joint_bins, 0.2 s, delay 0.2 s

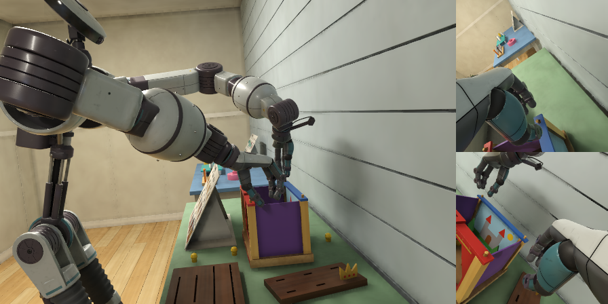R joints 103 70 -113 128 19 -36 72, 611 -217 1003, 28 12 -95, 87 39 30, 27, tips 22 34 153, 30 81 155, 6 81 154. L joints 113 21 -118 85 -96 100 -26, 739 135 1011, 0 0 -100, 3 -100 0, 34, tips 21 -30 154, 29 -88 156, 6 -80 153. Torso joints 537. Base. Camera 474 -1225 1252, 4 99 -11, 100 -5 -9

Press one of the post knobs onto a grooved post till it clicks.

128 128 128 128 128 128 128 57 128 128 128 128 128 128 128 128 128 128 128 128 128 128 128 128 180 128 133 127 126 125 127 128 128 122 128 128 128 128
